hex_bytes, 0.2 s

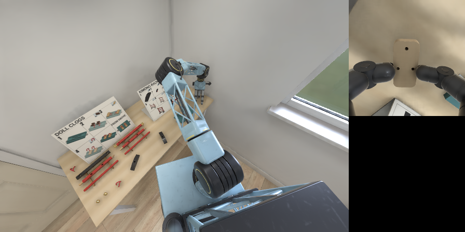R 228 851 867, 0 100 -4, -3 -4 -100, 26, tips 0 -28 158, 30 111 168, 0 22 160, -30 113 166. Base. Camera 907, 0 81 59, 100 0 0

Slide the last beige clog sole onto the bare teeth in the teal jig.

79E89578680782050CECC8008008008007ED8068008008008007DF811800800800
